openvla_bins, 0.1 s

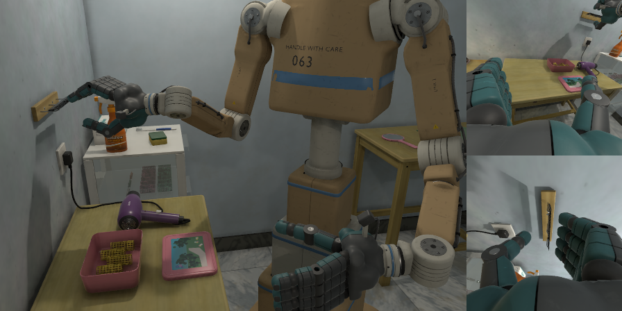R -409 -133 1050, -99 3 17, -9 -93 -34, 55, tips 0 -42 180, 43 39 183, 14 39 183, -14 39 183, -43 39 183. L 105 206 735, -99 4 15, 11 -51 86, 156, tips 0 97 180, 43 -94 184, 14 -94 184, -14 -94 184, -43 -94 184. Camera 626, -1 -93 -36

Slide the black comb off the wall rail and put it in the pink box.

129 124 129 128 128 131 89 128 128 128 128 128 128 128 128 128 128 128 128 128 128 128 128 128 128 128 128 128 255 128 128 128 128 128 128 128 128 128 128 128 128 128 128 128
